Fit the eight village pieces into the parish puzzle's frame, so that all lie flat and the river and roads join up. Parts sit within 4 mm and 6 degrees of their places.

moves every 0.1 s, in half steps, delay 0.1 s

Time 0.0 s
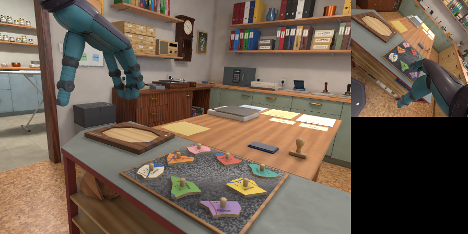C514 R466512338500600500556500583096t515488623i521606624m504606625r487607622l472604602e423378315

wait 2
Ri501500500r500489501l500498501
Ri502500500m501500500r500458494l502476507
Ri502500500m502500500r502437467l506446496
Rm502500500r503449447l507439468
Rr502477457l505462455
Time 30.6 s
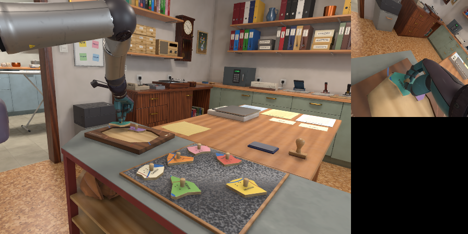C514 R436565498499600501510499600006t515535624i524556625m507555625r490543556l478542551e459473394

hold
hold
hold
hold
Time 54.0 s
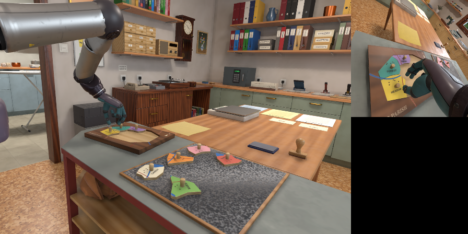C514 R436562481500600502596500527027t515526625i524567625m506568626r490541566l479539560e452468401

R613480455500518500500
R613484453500516500500e540488443
R615486451500516500500
R618490450500516500500
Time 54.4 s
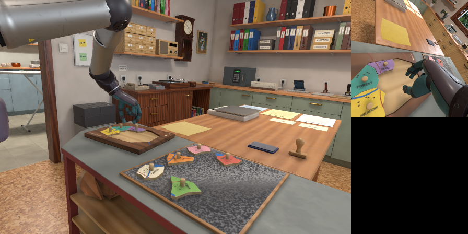C514 R453559475500600502598500518027t515526625i524568625m506568626r490541566l479539560e457466394

R619494452500518500500e533498447
R617498452498518500500
R617500452498518500500e530510453
R615502451498516500500
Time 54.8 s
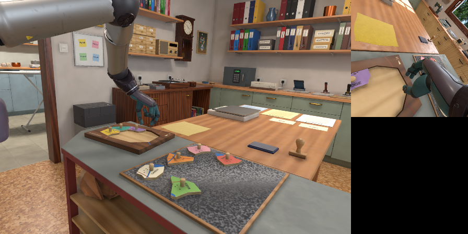C514 R473558467500600501600500508027t515526625i524568625m506568626r490541566l479539560e463465384

R615502451500516500500
R613502451500516500500e522512461
R613504453500518498500
R613506453500518498500e518524471
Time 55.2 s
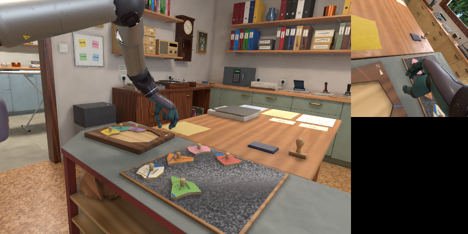C514 R493558459500600500600500499027t515526625i524568625m506568626r490541566l479539560e467466377

R611510454500516498500
R604512455500516500500
R594516459500512500500
R580520465500510500500e512532490
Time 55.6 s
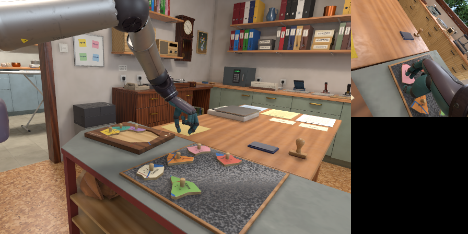C514 R512560451500600500599500489027t515526625i524568625m506568626r490541566l479539560e470470372

R560528473
R541532479
R520530490
R507524493
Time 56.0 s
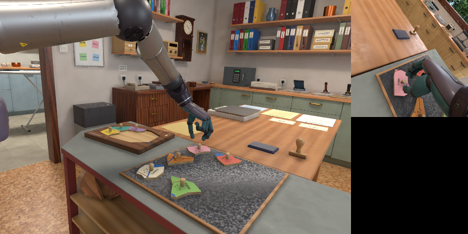C514 R524565446499600500599501484027t515526625i524568625m506568626r490541566l479539560e472475371

hold
hold
hold
hold
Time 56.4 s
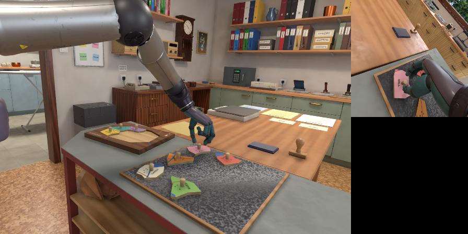C514 R525568445500600500599500484027t515526625i524568625m506568626r490541566l479539560e472477371

hold
hold
R498498502
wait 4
R498500498
R498502498
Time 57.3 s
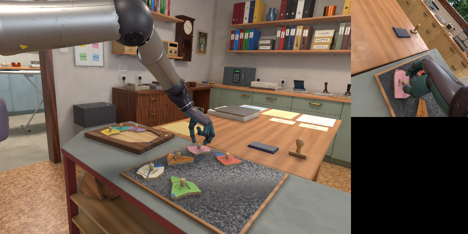C514 R525568446500600500599500484027t515526625i524568625m506568626r490541566l479539560e472477371

R496508499
R496512499t500502500i500499500m500499500
R498514500t500507498i500497499m500497499r500500499l500500499
R500514498t500503500i500496500m500497500r500499500l501500500
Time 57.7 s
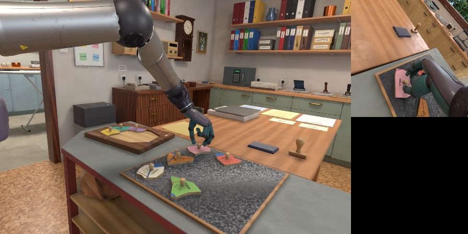C514 R525569446500600500599500484026t515527625i524568625m506567626r490541566l479539560e472478372

R500512498t500504499i500498500m500498499l500500499
R498508498t500506499i499498500m500497499r500500497l500500498
Rt500499500i500499500m500499500r500501500l500500501
Rr500500501l500500501
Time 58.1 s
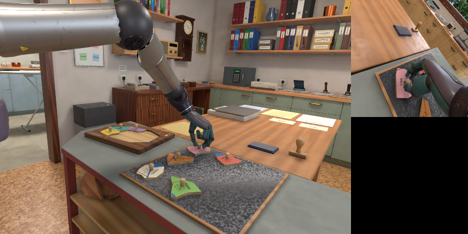C514 R525572446500600500599500484016t515533623i523564625m506564624r490540564l479539558e472479372

Rr500500502
Rt500501500
Rt500506499i499497499m500498499r500500498l500500498
Rt500502500i500499500m500499500r500500499l501500500
Rt500505499i500497499m500497499r500500498l500500499
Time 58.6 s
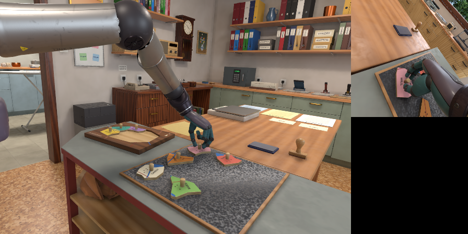C514 R525572446500600500599500484015t515533624i523562625m506563625r490540565l479539559e472479372

Rt500502501i500497501m500496501r500500501l500500501
hold
Rt500502501i500497501m500496501
Rt500504500i500494500m500495500
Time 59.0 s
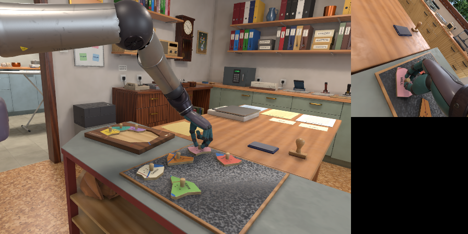C514 R525572446500600500599500484009t515535625i523560626m506559626r490540566l479539559e472479372

Rt500501499i500497499m500499499
Rt500505498i500497498m500498498
Rt501510497i499497498m500497498r500500497l500500497
Rt501508498m500497499l501500497
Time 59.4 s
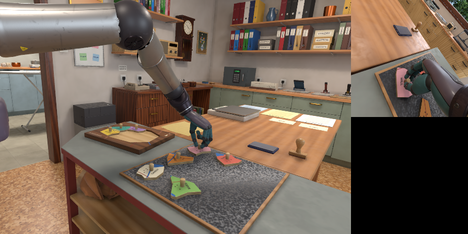C514 R525572446500600500599500484007t515536624i524558625m506558625r490540565l479539559e472479372

Rt501506498i499497499m500498499r500500497
Rt501505499r500500497l501501498
hold
R498490498r500501498l500501498
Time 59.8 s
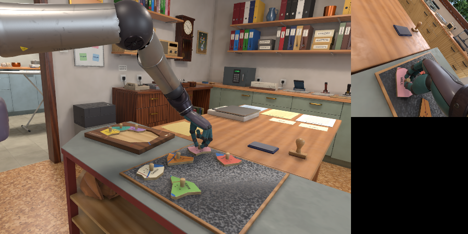C514 R525572446500600500599500484007t515536624i524558625m506558625r490540561l479540555e472479372

R496480499e501496494
R492462500500498500500
R483450503500492500500r500501499
R475446505500480500500
